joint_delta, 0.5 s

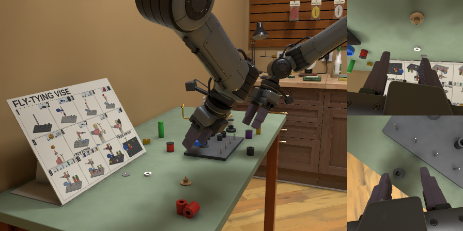R joints -55 -11 20 117 -43 -34 -22, 137 -209 107, 40 30 -87, 60 -80 -1, 48. L joints 41 40 -125 114 36 -55 -121, 267 89 128, 50 -27 -82, 46 89 -1, 48. Torso joints 704. Base. Camera 58 954 424, 29 -93 -24, -96 -29 -3

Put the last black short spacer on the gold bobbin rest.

R498514422490627435451500 L442604514463550592515500 B500500500
